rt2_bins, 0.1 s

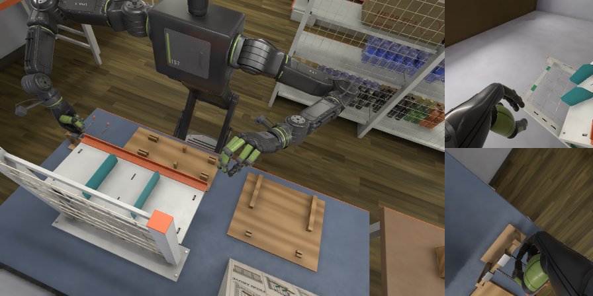R 380 -309 850, -1 87 -50, 1 -50 -87, 0, tips 18 38 106, 19 53 108, 7 45 63, -10 43 56, -22 41 51. L 458 282 1143, 83 -30 -48, -27 53 -80, 22, tips 15 -28 124, 24 -65 126, 6 -65 125, -10 -40 66, -21 -39 59. Base. Camera 734 313 1632, -55 -11 -83, -36 93 11

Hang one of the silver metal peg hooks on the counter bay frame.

0 128 128 129 128 128 128 255 128 128 128 128 128 128 128 128 128 128 128 128 128 128 128 128 128 128 128 128 128 197 128 128 128 128 128 128 128 128 128 128 128 128 128 128 128 128 128 128
